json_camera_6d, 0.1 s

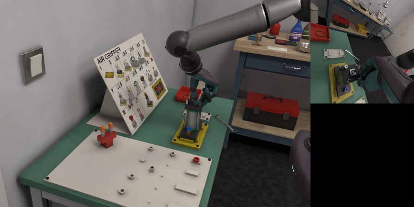R 152 -9 997, -6 89 46, 90 -15 41, 14, tips 15 32 124, 23 61 125, 6 61 125, -10 40 66, -21 39 60. Base. Camera 588, 6 -89 -46
{"arm": {"position": [0.152, -0.009, 0.997], "rotation": [-0.431, -0.436, 0.790, 0.900, -0.146, 0.411], "gripper": 0.014, "thumb": [0.015, 0.032, 0.124], "index": [0.023, 0.061, 0.125], "middle": [0.006, 0.061, 0.125], "ring": [-0.010, 0.040, 0.066], "little": [-0.021, 0.039, 0.060]}, "base": [0.000, 0.000, 0.000]}

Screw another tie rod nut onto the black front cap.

{"arm": {"position": [0.152, -0.014, 0.995], "rotation": [-0.501, -0.423, 0.755, 0.863, -0.181, 0.471], "gripper": 0.014, "thumb": [0.015, 0.032, 0.124], "index": [0.023, 0.060, 0.125], "middle": [0.006, 0.061, 0.125], "ring": [-0.010, 0.040, 0.065], "little": [-0.021, 0.039, 0.060]}, "base": [0.000, 0.000, 0.000]}
